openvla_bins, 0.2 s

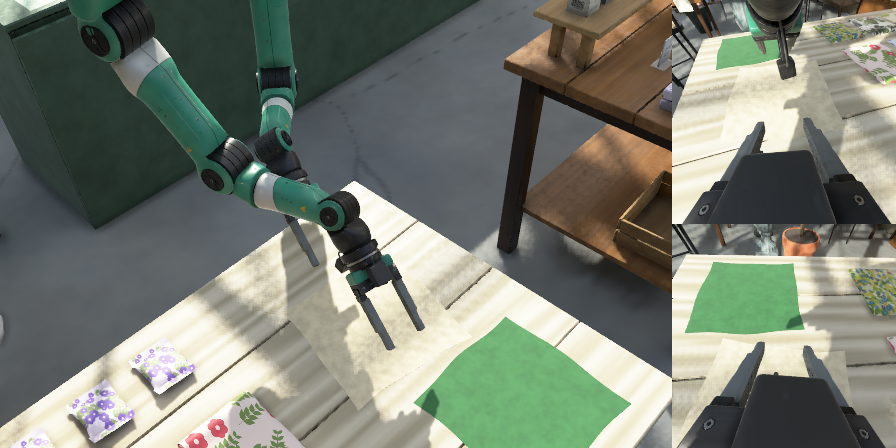R 119 192 1218, 47 88 4, -81 45 -37, 56. L -15 58 1366, 46 88 -12, -85 39 -36, 56. Base. Camera 1069, -6 -71 -70

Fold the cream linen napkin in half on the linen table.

128 131 131 128 128 128 179 128 131 131 128 128 128 179 128 128 128
